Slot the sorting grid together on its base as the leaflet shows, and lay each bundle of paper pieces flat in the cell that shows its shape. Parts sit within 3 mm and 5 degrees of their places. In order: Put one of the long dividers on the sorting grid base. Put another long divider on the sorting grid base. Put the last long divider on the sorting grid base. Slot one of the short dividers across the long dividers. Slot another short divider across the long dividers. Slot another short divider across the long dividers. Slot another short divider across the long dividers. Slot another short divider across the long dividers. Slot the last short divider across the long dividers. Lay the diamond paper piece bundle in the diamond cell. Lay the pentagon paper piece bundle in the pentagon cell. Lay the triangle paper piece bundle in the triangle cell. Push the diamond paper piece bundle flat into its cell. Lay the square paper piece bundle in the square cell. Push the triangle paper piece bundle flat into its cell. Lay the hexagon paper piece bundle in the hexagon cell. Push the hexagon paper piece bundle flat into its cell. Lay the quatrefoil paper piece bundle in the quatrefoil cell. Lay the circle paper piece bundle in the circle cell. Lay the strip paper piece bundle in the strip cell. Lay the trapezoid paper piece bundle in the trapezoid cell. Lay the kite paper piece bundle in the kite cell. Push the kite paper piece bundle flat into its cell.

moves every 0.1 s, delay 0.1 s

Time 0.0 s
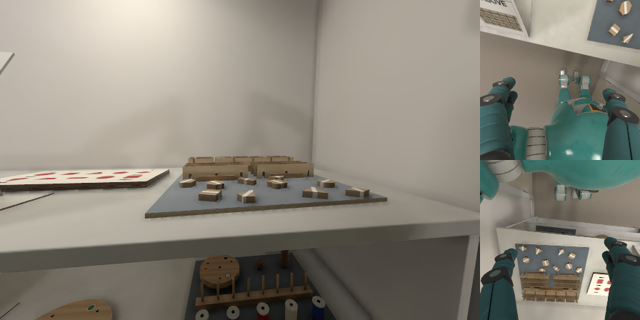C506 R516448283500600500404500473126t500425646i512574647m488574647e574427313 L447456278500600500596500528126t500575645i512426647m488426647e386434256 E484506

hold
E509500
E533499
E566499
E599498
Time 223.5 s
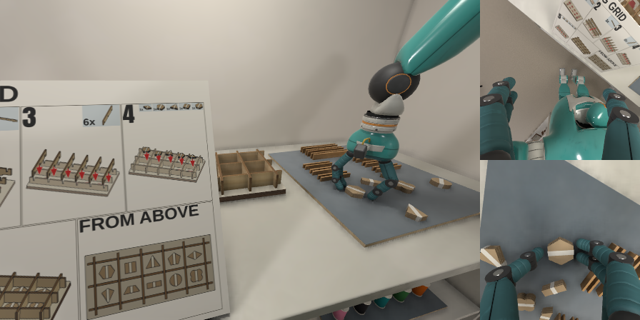C525 R571561337500600500432500573049t500467645i512532647m488532646e604440313 L431454239500600500569500572126t500575645i512426647m488426647e398431182 E454525

Rt500505500i500495500m500495500
hold
Rt500505500i500495500m500495500
Rt500505500i500495500m500495500
Rt500505500i500495500m500495500
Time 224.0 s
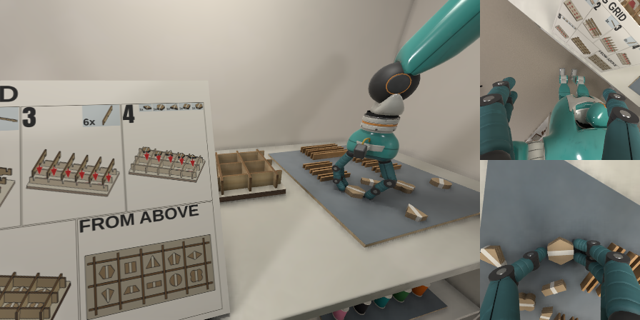C525 R571561337500600500432500573039t500472645i512527647m488527646e604440313 L431454239500600500569500572126t500575645i512426647m488426647e398431182 E454525

Rt500505500i500495500m500495500
Rt500502499i500498499m500499499
Rt500503499m500499499
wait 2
R500493500
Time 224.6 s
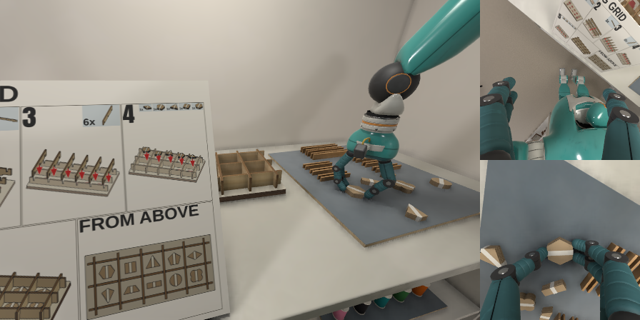C525 R571561337500600500432500573036t500473646i512526646m488526646e604440313 L431454239500600500569500572126t500575645i512426647m488426647e398431182 E454525

R500485501
R500478501
R499474500
R493471502
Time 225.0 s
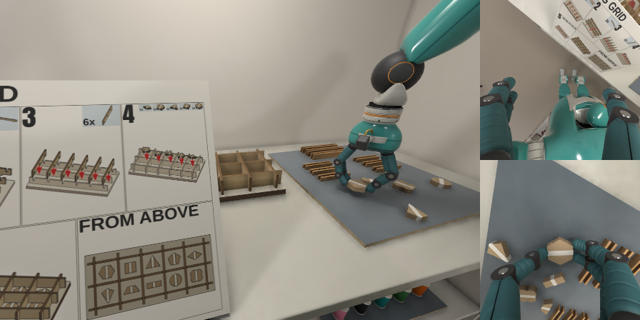C525 R571556337500600500432500573036t500474646i512526646m488526646e604436310 L431454239500600500569500572126t500575645i512426647m488426647e398431182 E454525

R485471505500501500500
R472480509500503500500
R459490514500504500500
R452497517499505500500
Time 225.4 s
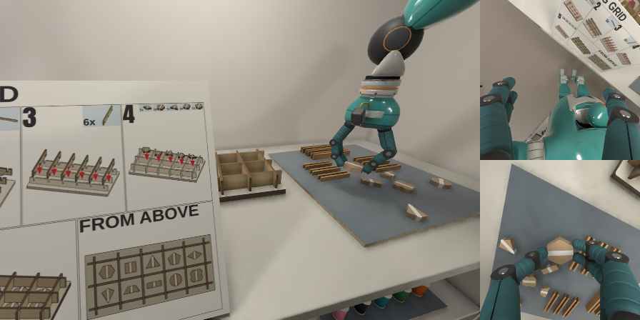C525 R564544339500600500433500575036t500474646i512526646m488526646e604432307 L431454239500600500569500572126t500575645i512426647m488426647e398431182 E454525

R450498518500506500500
R450500518500505500500
R450500518500505501500
R451500517500505501500
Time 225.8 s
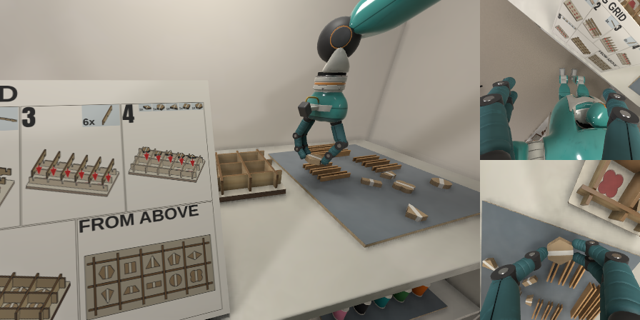C525 R540543347500600499440501580036t500474646i512526646m488526646e599452322 L431454239500600500569500572126t500575645i512426647m488426647e398431182 E454525

R451500517501505500500e472538526 Le500500500
R451500516501505500500e466534524
R450499514501506500500e463531522
R450499511500506500500e460528519
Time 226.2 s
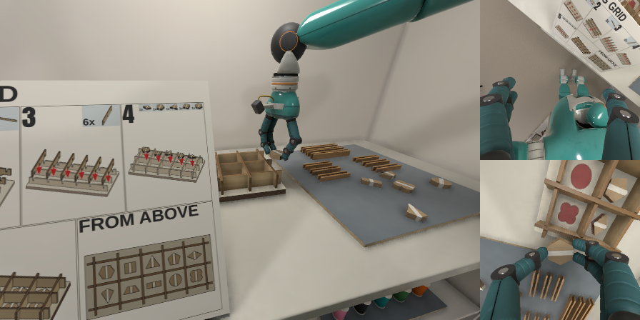C525 R521543354500600500446500584035t500474646i512526646m488526646e589464330 L431454239500600500569500572126t500575645i512426647m488426647e398431182 E454525

R449501509500506500500
R446495508501506501500
R447500502500506500500
R446500499501506500500
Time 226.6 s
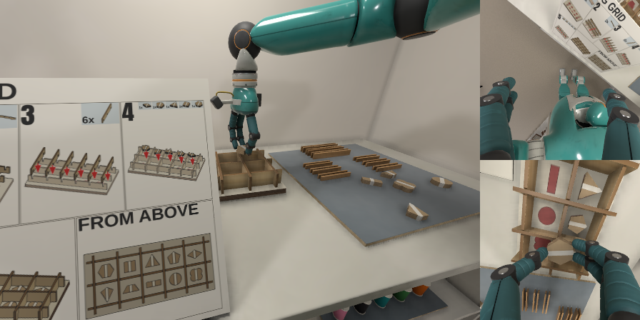C525 R499542358500600499454501589035t500474646i512526646m488526646e570475337 L431453239500600500569500572126t500575645i512426647m488426647e398431182 E454525

R446501496501506500500
R448502495501507500500
R450501495501507500500
R449501494500506501500
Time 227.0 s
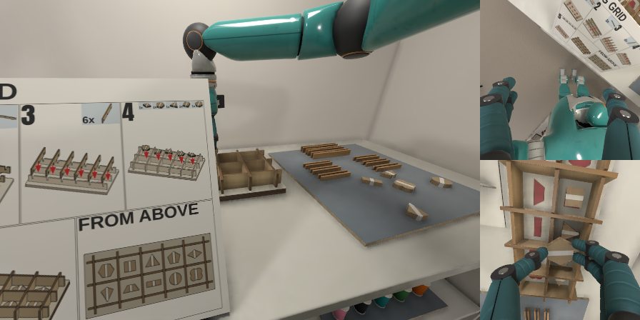C525 R476542357501600500463501593035t500474646i512526646m488526646e548481339 L431454239500600500569500572126t500575645i512426647m488426647e398431182 E454525

R448501494500506501500e448501488
R450500495501506500500e448498485
R454499496501506500500e451497483
R463505495500505500500
